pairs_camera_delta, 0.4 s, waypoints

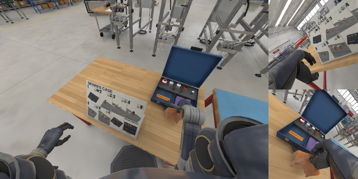R 284 137 586, 3 58 81, 52 -71 49, 0, tips 16 42 122, 23 56 124, 6 54 123, -10 43 56, -22 42 51. L -369 244 510, 3 23 97, -7 97 -22, 31, tips 15 -24 124, 23 -69 125, 7 -70 125, -10 -40 66, -21 -39 59. Base. Head -8 52. Camera 690, 0 -61 -79

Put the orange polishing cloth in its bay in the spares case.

R: position x=-1 y=+0 z=-1 rotation rx=+0.2 ry=-0.2 rz=-0.2 thumb thumb_x=+0 thumb_y=+8 thumb_z=-3 index index_x=-1 index_y=-5 index_z=-2 middle middle_x=+0 middle_y=-3 middle_z=-2 ring ring_x=+0 ring_y=+0 ring_z=+0 little little_x=+0 little_y=+0 little_z=+0 | L: position x=-1 y=+1 z=+0 rotation rx=+0.1 ry=+0.1 rz=-0.1 grip=+1 thumb thumb_x=+0 thumb_y=+0 thumb_z=+0 index index_x=+0 index_y=+0 index_z=+0 middle middle_x=+0 middle_y=+1 middle_z=+0 ring ring_x=+0 ring_y=-1 ring_z=-1 little little_x=+0 little_y=+0 little_z=-1 | base forward=+13 left=-19 turn_left=+2.8 | head pan=-0.1 tilt=+0.0
